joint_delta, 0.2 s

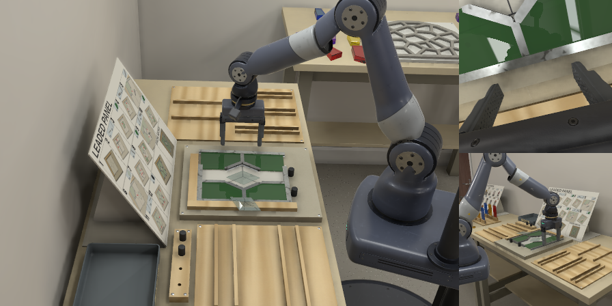R joints 7 36 88 0 56 -116, 506 -54 29, -1 1 -100, 95 31 -1, 90. Torso joints 455. Base. Camera 162 1225 966, 23 -77 -60, -95 -31 4

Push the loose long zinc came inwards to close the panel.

R500499506496488492500 B500500500
